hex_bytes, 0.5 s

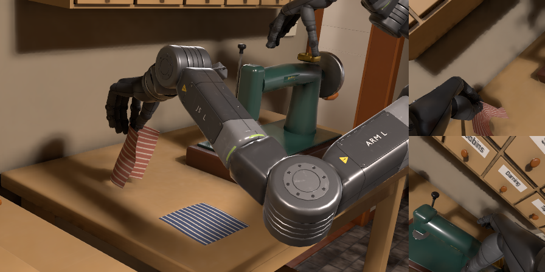R 219 173 1319, 0 100 0, -78 0 63, 96, tips 15 -12 123, 21 106 124, 4 106 125, -13 107 122, -28 104 102. L -107 320 1059, -20 95 26, 60 33 -73, 0, tips 15 -42 124, 22 -51 126, 4 -47 125, -12 -47 122, -28 -49 109. Camera 445, 3 29 96, 100 -10 0

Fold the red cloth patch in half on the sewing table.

80080080080080080000080080080080080080080080080080080080080080080080A81D8C4A747F8805FFF800800800800800800800800800800800800800800800
